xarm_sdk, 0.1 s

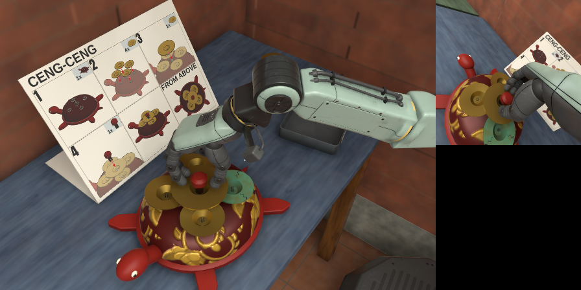R 601 348 127, 0 1 -100, 96 28 0, 42, tips 20 25 149, 31 87 150, 8 86 149, -14 48 79. Camera 298 768 741, 37 -60 -71, -85 -53 0
arm.set_servo_cartesian([601.4, 348.3, 127.2, -180.0, -0.7, 106.5])
arm.set_gripper_position(311)
arm.move_thumb(19.6, 25.2, 148.7)
arm.move_index(30.6, 86.6, 149.7)
arm.move_middle(8.4, 86.3, 149.4)
arm.move_ring(-13.7, 48.3, 79.4)

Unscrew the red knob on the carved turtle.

arm.set_servo_cartesian([601.4, 348.1, 126.1, -179.7, 0.0, 89.5])
arm.move_thumb(19.2, 24.7, 147.9)
arm.move_index(30.6, 86.7, 149.6)
arm.move_middle(8.4, 86.4, 149.4)
arm.move_ring(-13.7, 48.8, 79.6)
